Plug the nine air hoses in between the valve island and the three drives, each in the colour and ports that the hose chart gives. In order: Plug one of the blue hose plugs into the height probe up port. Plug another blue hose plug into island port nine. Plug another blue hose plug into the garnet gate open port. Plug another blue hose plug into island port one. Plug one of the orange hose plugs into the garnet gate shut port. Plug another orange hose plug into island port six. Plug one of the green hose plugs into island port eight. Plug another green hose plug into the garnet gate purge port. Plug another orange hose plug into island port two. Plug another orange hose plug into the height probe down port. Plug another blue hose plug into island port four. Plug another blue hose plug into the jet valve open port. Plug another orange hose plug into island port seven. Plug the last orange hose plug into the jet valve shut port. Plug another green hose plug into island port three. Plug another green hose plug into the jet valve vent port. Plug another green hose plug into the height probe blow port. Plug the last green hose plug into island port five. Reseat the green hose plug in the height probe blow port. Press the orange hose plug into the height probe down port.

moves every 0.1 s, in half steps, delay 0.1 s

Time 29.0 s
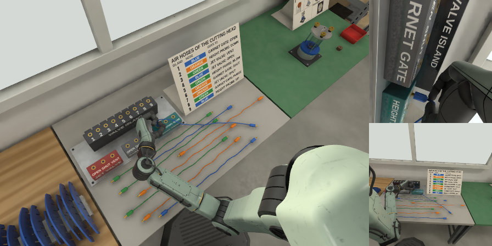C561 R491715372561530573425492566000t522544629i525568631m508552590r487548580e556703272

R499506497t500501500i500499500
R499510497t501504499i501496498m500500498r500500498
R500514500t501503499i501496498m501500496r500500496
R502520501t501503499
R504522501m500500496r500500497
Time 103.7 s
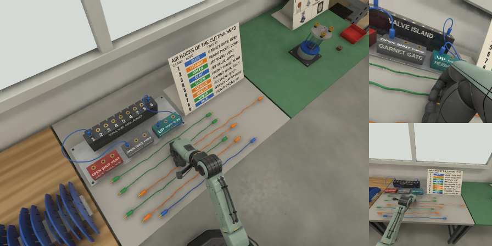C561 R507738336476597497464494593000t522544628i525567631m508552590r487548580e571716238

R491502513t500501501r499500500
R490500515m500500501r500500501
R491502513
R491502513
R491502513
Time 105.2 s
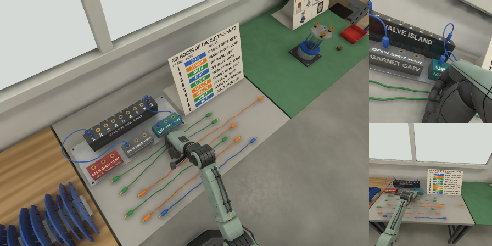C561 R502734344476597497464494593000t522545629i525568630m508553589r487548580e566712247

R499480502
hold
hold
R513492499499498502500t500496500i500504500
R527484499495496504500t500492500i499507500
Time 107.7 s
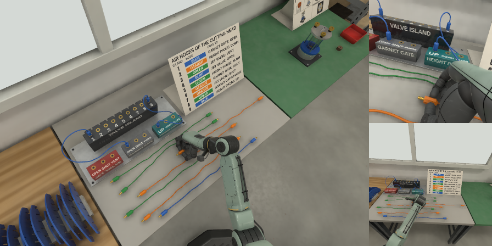C561 R516738342467591477447502585001t523541626i524571628m508553584r487548575e573711252

Rt500501501i500499501r500501498
Rt500505499i501496499m500501498r500501498
Ri501495499m500501497r500501498
Rt500506499i501495499m500500497r500501497
Rm500500497r500501497
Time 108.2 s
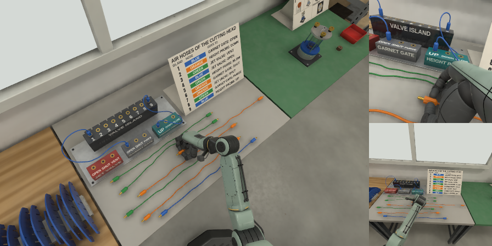C561 R516738342467591477447502585001t523542627i525571629m508553580r486549571e573711252

hold
R500506500t500506498i501495498m500501498r500501498
Rr500501499
hold
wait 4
R498500499
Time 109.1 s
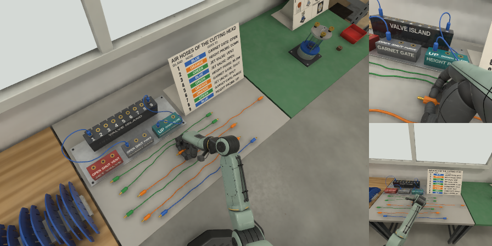C561 R516738342467591477447502585001t523542627i525570629m508554576r486551568e573711252

R498494499
R500486500t500505499i500495499
R500476500t500502499i499498499
R502466501i499498500m500500501
R501462503t500502499i500498499r500500501
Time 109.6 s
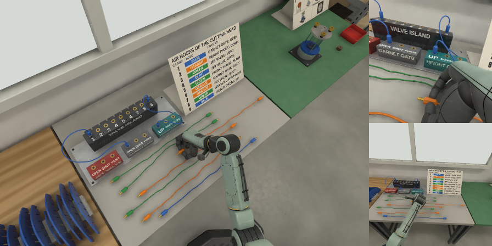C561 R516734342467591477447502585001t522542628i524571630m508554576r486551568e573711253

R499476502m500499502r500500502
hold
hold
hold
R497476501501498498500t501504499i501497499
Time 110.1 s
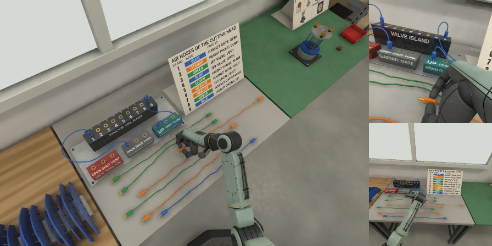C561 R515730342467591477447502585001t522542628i524571630m508553578r486551570e573710255

R492452502506498494500
R478442504514498486500i501496499m500501499r500500499
R463442504520498477500t500505498i500495498
R456444504525496474500i500494497r500500498
R457448503525496474500t501507497i501494497m500500499
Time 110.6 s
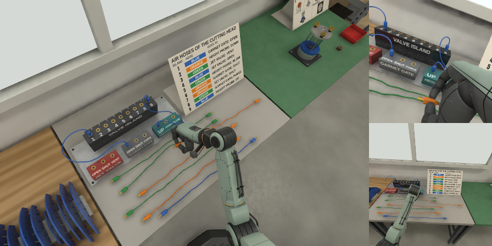C561 R510717344479597488446499584001t522542628i524570630m508554577r486551569e568708258

R460456502525496474500i501493497
R462460503525496474500t501508496i501492496
R462462503525496474500
R459464504527496475500t501505498i501495498m500500499r500501500
R458472505527496475500t501503499i501498499
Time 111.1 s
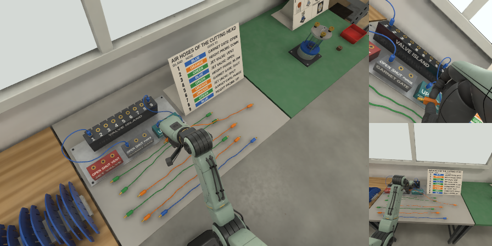C561 R501706346504599512442493581000t522543628i524570630m508554576r486551568e556704260

R456476504526496472500i501497499
R456480504526496472500
R455480506525496474500t500504498i500496498
R455482506525496474500m500500501
R453484505527496475500i500497498
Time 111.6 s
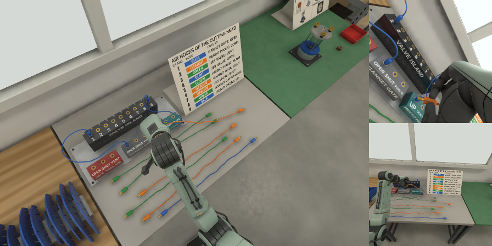C561 R490699349528589536436489576001t522542629i524570630m508554575r486552568e544701258

R451492505527496475500i501496498
R448502506527496475500t501505497i501495498
R446514505527496475500t501506497
R449524504527496475500t501507497i501494498m500500499
R451534505527496475500t501508497i501493497
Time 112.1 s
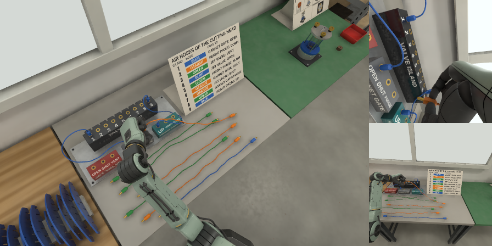C561 R476698351546568557431488571000t522542628i524570630m508554576r486552568e534699253

R454542503525496474500t501508496
R466554501524496475500t501509496i501492496
R477564502522496478500
R492560502514496486500
R499548502506496494500
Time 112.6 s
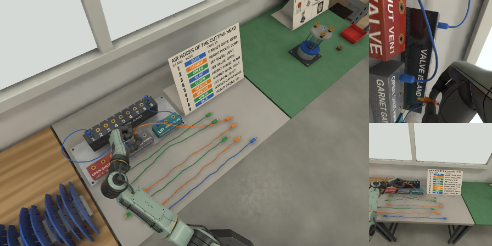C561 R467711353558542570426489567000t522543628i524570630m508554575r486552568e530698248

R502528501503498499500
R503510499t501505498i501494498
Rt501503499i501496499
Rm500500501
Rt500503499r500499500
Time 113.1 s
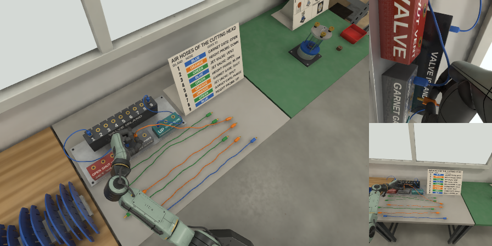C561 R467715353557540572426489566000t523543628i525570631m508554575r486552568e531700247

hold
hold
R502500501
hold
hold
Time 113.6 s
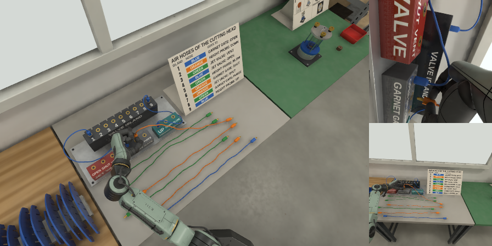C561 R468715353557540572426489566000t522543629i525570631m508554576r486551568e531700247

hold
R500502500501500498500
R495510497503500492500t500505497i500495497
R492516494505500486500i501495497
R495518497502500489500t501506497i501494497
R498514499501500496500
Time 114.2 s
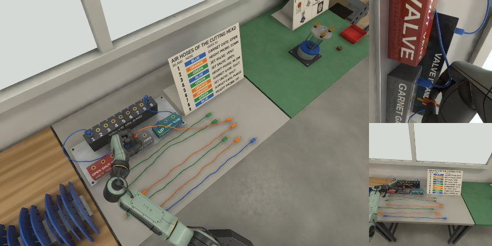C561 R467717352560535572425491566000t522543628i524569631m508554576r486551568e530699247

R501510498
R501510498
R500512500
R499512502t500508497i501493496m500500499r500501500
R501510503t501509497i502491496
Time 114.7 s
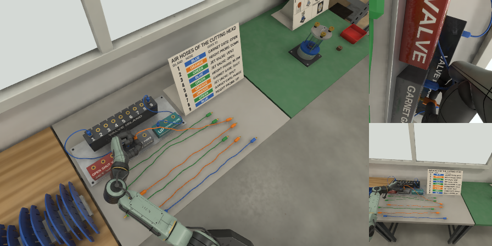C561 R467720352560533573425492566000t522543628i524569631m508554576r486551568e530699246

Rt501510496i502490495
Rt502511495i502489494
Rt502512494i502487492
Rt503513494
Rt502509496i502491495
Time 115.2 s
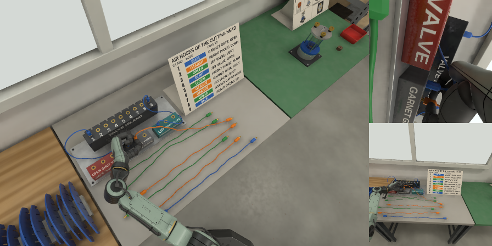C561 R467720352560534573425493566000t521543628i524570631m508554575r486552568e530699247

R500502500t500502499i500498499
R499498502t500499500i500501500
R501492506
R504486508t500499500i500501500
R504480508t500499500i500502500
R506478506t499496500i499504500
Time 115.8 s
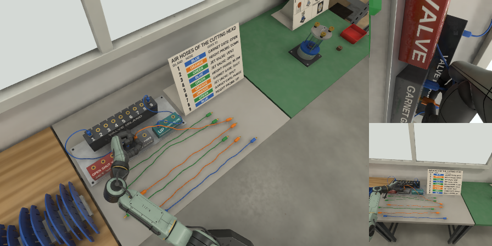C561 R467719353560534572425493566002t522542629i524571631m508554575r486552568e530699247

R506478506t499495500i499505500
R504482505
Rt501499500i500501500m500499506r500498505
Rm500499507r500497508
Rm500501508r500497508
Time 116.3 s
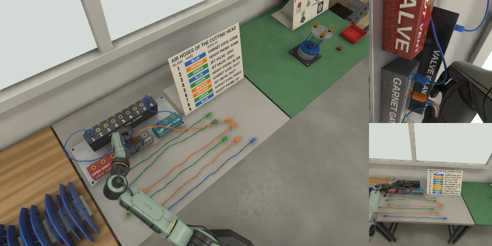C561 R468714354560534572425493566009t521537629i523576631m508553576r486552568e530699248

Rm500500507r500499506
Rm500500506r500499504
Rm500499505r500500503
hold
R498500499r500500501
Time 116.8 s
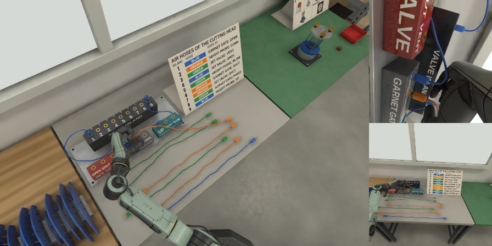C561 R468714354560534572425493566007t522537629i524576631m508553588r487548579e530699248

hold
hold
Ri500499499
R499502497t500503500i500495499
Rt500504500
R501504498i500495500
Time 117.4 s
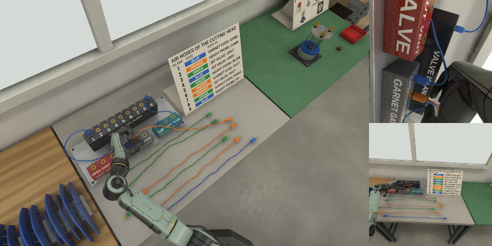C561 R468715354560534572425493566005t522539629i524573630m508552589r487548579e530699247

R500504500t500503500i500496500
R500504500t500502500
Rt500503500i500498500
R500502500t500499500i500499500
R500506500t501503498i501496498m500500499r500500499
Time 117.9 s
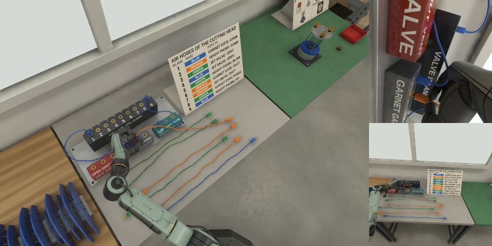C561 R468715354560534572425493566000t522543629i524568631m508552589r487548579e530699247

R500510500t501507496i502492496m500500496r500500496
R500516500
R500520500t501508497i501492496m500500496r500500496
R503522499t502508496i501491496m500500496r500500497
R504524501t502508496m500500496r500500497
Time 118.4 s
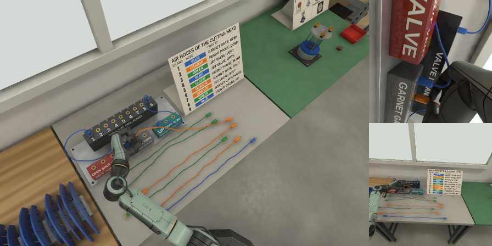C561 R467717354560534573425492566000t521545628i525566629m508553585r487548575e530698247

Rt502508497m500500496r500501497
Rt502507497i501493497m500500496r500501497
R503506499t502506498i501493498r500501497
R502498497t502505498i501494498m500500497r500501497
R501496498t502504498i501495498m500501497r500501497
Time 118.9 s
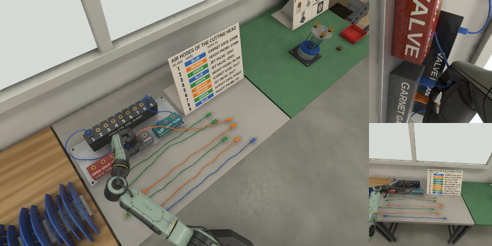C561 R468717354560534573425492566000t521545628i525566630m508553579r487550570e530699247

R501498498t501503499i501496499r500501498
Rt501502499i501497499m500501500
Ri500498499m500500502r500500502
Rt500501499i500498499m500499504r500499503
Ri500498500m500499505r500499505
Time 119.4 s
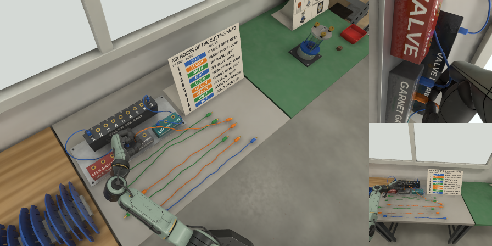C561 R468717354560534572425493566000t522545629i525565630m508554578r487551569e530699247

Ri500499500m500500502
R501496498t500497500i499503500m500500503r500499504
R499488497t500492502i499509500m499501504r500499506
R494472494t500490500i499512500m499501505r500499506
R489454488m500502504
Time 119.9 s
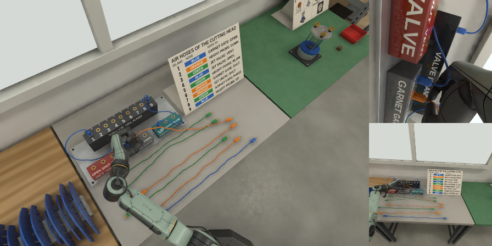C561 R467715353560534572425493566003t522540629i524571630m508553584r487549576e530699247

R485436483499504502500m500500503r500500502
R491420482499506502500m500500502
R512414479499510502500m500498503
R537424477499512504500
R565448472499514504500
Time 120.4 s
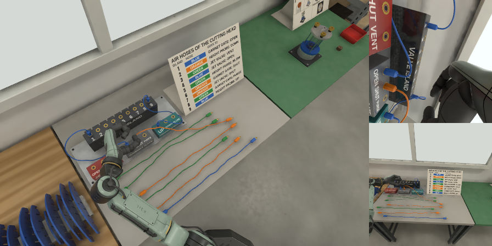C561 R468695348563535569429492569012t522534628i524578631m508553589r487548579e526696247

R586476466498516503500
R594494467498518503500
R597504474499518502500
R599514482499518502500
R598520494498520503500
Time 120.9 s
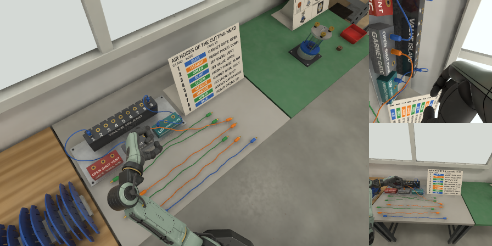C561 R492691339570539560439490579012t522534628i524578631m508552589r487549580e536704242

R597524510497522505500
R596526526497522505500
R594528539498520503500
R590530549498520503500
R586532555498520506500
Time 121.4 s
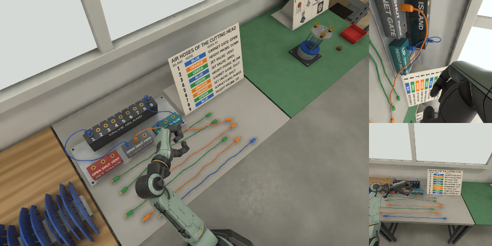C561 R521699346578545543457490590012t522534628i524578631m508552589r487549580e549709244

R582532558498520506500
R579530558498518503500
R578530560498518503500
R577528561498518506500
R578528563498518506500
